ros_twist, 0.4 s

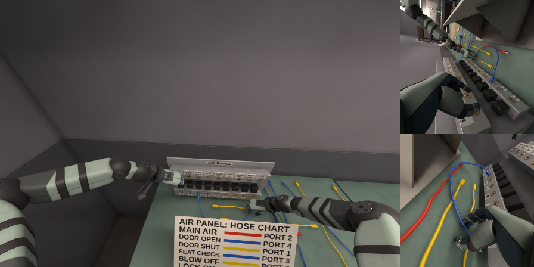R 512 -233 835, 8 -2 -100, 32 95 0, 30, tips 13 19 105, 20 61 105, 5 61 105, -8 34 56. L 507 159 1052, 50 0 -86, -1 100 0, 16, tips 12 -19 104, 13 -60 106, 5 -36 62, -9 -34 55. Base. Camera 143 10 1595, 81 9 -58, 11 -99 0

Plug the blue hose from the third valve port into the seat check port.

right_twist: {linear: {x: 0.000, y: -0.015, z: -0.002}, angular: {x: 0.00, y: 0.00, z: -0.04}}
right_gripper: {position: 0.029}
right_thumb: {thumb_x: 0.000, thumb_y: 0.000, thumb_z: 0.000}
right_index: {index_x: 0.000, index_y: 0.000, index_z: 0.000}
right_middle: {middle_x: 0.000, middle_y: 0.000, middle_z: 0.000}
right_ring: {ring_x: 0.000, ring_y: 0.000, ring_z: 0.000}
left_twist: {linear: {x: 0.000, y: 0.000, z: 0.000}, angular: {x: 0.00, y: 0.00, z: 0.00}}
left_gripper: {position: 0.016}
left_thumb: {thumb_x: 0.000, thumb_y: 0.000, thumb_z: 0.000}
left_index: {index_x: 0.000, index_y: 0.000, index_z: 0.000}
left_middle: {middle_x: 0.000, middle_y: 0.000, middle_z: 0.000}
left_ring: {ring_x: 0.000, ring_y: 0.000, ring_z: 0.000}
cmd_vel: {linear: {x: 0.000, y: 0.000}, angular: {z: 0.000}}
